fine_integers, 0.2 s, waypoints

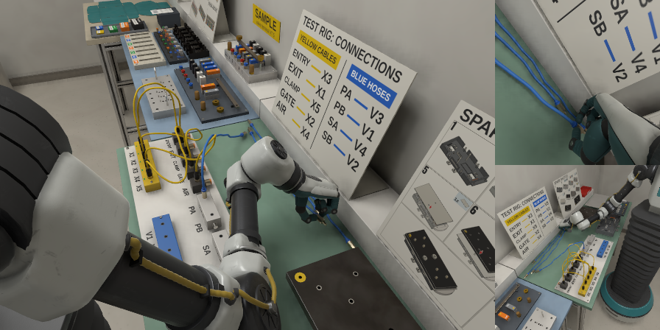R 354 -545 884, -29 -20 -94, 38 -92 8, 1, tips 18 34 107, 20 56 108, 6 44 65, -10 40 58, -21 40 52. Base. Camera -157 -351 1480, 77 -4 -64, -6 -100 0
35353,-54501,88440,29064,5600,-4913,62,1762,3437,10663,1956,5621,10835,643,4376,6517,-953,4001,5804,-2123,3998,5230,0,0,0

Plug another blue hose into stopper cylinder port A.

35387,-54460,88575,29072,5594,-4924,0,1852,4443,10059,2007,4656,10286,645,4377,6284,-953,4098,5633,-2095,4020,5214,-14,-21,1
